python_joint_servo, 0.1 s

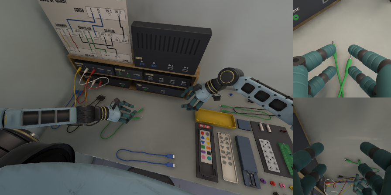R joints 72 39 -85 86 101 -65 -147, 501 -70 916, -7 50 -87, -99 -13 0, 50, tips 18 -33 131, 19 33 131, -19 33 131, -19 -33 131. L joints -15 81 -32 129 -163 8 -55, 387 187 874, 57 -59 -57, -72 -70 1, 16, tips 19 16 131, 19 -16 131, -19 -17 131, -19 17 131. Torso joints 732. Base. Head 17 54. Camera 123 22 1422, 55 17 -82, 29 -96 0
right.servo_j([1.258, 0.673, -1.482, 1.505, 1.770, -1.128, -2.566])
right.gripper.move(0.050)
right.move_thumb(0.018, -0.033, 0.131)
right.move_index(0.019, 0.033, 0.131)
right.move_middle(-0.019, 0.033, 0.131)
right.move_ring(-0.019, -0.033, 0.131)
left.servo_j([-0.268, 1.415, -0.554, 2.250, -2.842, 0.131, -0.958])
left.gripper.move(0.016)
left.move_thumb(0.019, 0.016, 0.131)
left.move_index(0.019, -0.016, 0.131)
left.move_middle(-0.019, -0.017, 0.131)
left.move_ring(-0.019, 0.017, 0.131)
torso.move(0.732)
base.move(0.000, 0.000, 0.000)
head.move(0.298, 0.950)

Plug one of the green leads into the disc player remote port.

right.servo_j([1.259, 0.673, -1.482, 1.505, 1.771, -1.129, -2.565])
left.servo_j([-0.443, 1.309, -0.428, 2.126, -2.900, -0.128, -1.047])
left.move_middle(-0.019, -0.016, 0.131)
left.move_ring(-0.019, 0.018, 0.131)
